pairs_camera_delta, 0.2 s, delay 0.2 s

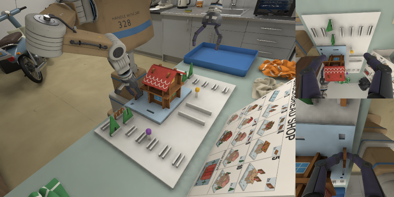R -59 -15 806, 23 57 79, -79 -36 50, 1, tips 0 -9 145, 0 9 146. L 292 -270 806, -15 92 37, 79 34 -52, 100, tips 0 59 146, 0 -58 146. Base. Camera 528, -7 -79 -61

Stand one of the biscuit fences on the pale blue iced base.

R: position x=+0 y=+0 z=+0 grip=+10 thumb thumb_x=+0 thumb_y=-6 thumb_z=+1 index index_x=+0 index_y=+6 index_z=+0 | L: position x=+0 y=+0 z=+0 grip=-1 thumb thumb_x=+0 thumb_y=+0 thumb_z=+0 index index_x=+0 index_y=+0 index_z=+0 | base forward=+0 left=+0 turn_left=+0.0
